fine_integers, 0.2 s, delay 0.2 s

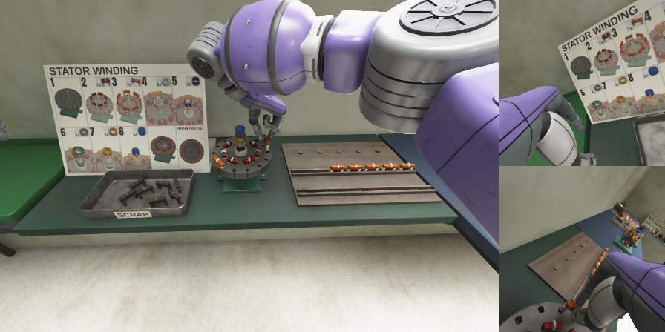R 617 -64 124, 1 -3 -100, 17 -99 3, 0, tips 15 36 124, 16 57 126, 7 45 63, -10 42 56. L 495 418 204, 0 0 -100, -91 -42 0, 21, tips 15 -22 124, 15 -71 125, 6 -43 74, -10 -40 66. Base. Head -3 41. Camera 202 -4 385, 75 -3 -66, -4 -100 0
61659,-6378,12389,30979,2617,156,0,1492,3616,12438,1581,5741,12556,674,4479,6296,-1014,4218,5578,49467,41813,20394,26479,-16848,22,2060,1522,-2173,12412,1540,-7141,12499,597,-4325,7421,-974,-4050,6559,0,0,0,-439,7159

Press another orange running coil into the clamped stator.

61709,-6524,11947,31043,3037,47,0,1700,5392,11750,1883,3947,11855,670,4476,6278,-1010,4180,5651,49464,41804,20391,26480,-16847,20,2042,1546,-2178,12407,1528,-7136,12495,580,-4336,7356,-976,-4049,6569,10,1,0,-447,7163
